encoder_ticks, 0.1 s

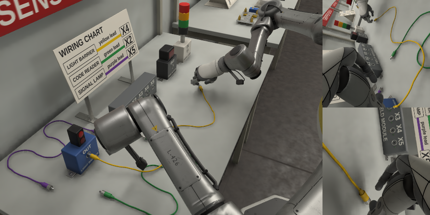R joints 61 63 -88 136 13 -84 56, 564 -223 35, 30 -49 -82, 86 52 0, 12, tips 16 31 122, 18 70 123, 7 47 80, -11 43 71. L joints 42 73 -25 106 105 -63 -71, 657 341 161, 52 -5 -86, 9 100 -1, 12, tips 16 -31 122, 18 -71 124, 7 -47 80, -11 -43 71. Torso joints 679. Camera 336 808 731, 29 -72 -62, -93 -38 0
2741,2763,1048,3600,2197,1089,2690,12,16,31,122,18,70,123,7,47,80,-11,43,71,2527,2881,1761,3259,3243,1327,1245,12,16,-31,122,18,-71,124,7,-47,80,-11,-43,71,679

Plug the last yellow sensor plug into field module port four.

2731,2754,1027,3582,2171,1100,2702,11,16,31,122,17,71,124,7,47,80,-11,43,72,2526,2880,1760,3259,3242,1328,1245,12,16,-30,122,18,-71,124,7,-47,79,-11,-43,71,680
